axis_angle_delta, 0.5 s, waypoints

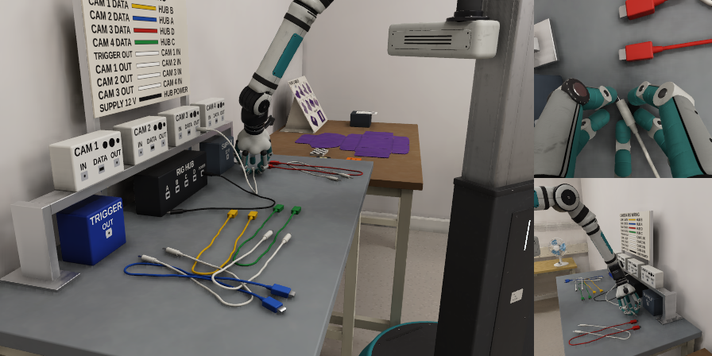R 454 469 21, 44 -18 -88, -81 34 -47, 29, tips 0 -24 146, 21 -7 146, 12 17 146, -13 18 146, -23 -8 146. Base. Camera -800 1083 401, 85 -45 -29, -47 -88 0

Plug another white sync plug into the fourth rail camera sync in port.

position: -0.4 0.2 0.2; rotation: -0.37 -0.93 0.00 12.1; gripper: 3.0; index: 0.0 0.0 0.0; middle: 0.0 0.1 0.0; ring: -0.1 0.1 0.0; little: 0.0 0.0 0.0
base: 0.0 0.0 0.0
